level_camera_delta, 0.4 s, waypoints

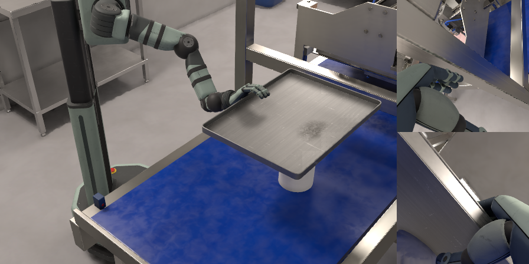R 182 860 1354, 73 14 -67, 11 -99 -10, 50, tips 13 8 105, 18 71 106, 3 71 105, -10 71 102. L 46 584 1903, 0 100 0, -100 0 -4, 81, tips 13 10 103, 18 -89 104, 3 -89 105, -11 -90 102. Camera 1096, -2 58 81, 100 3 0

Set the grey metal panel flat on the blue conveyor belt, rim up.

R503500498499500500501t500500500i500501500m500500500r500500500 L500500500
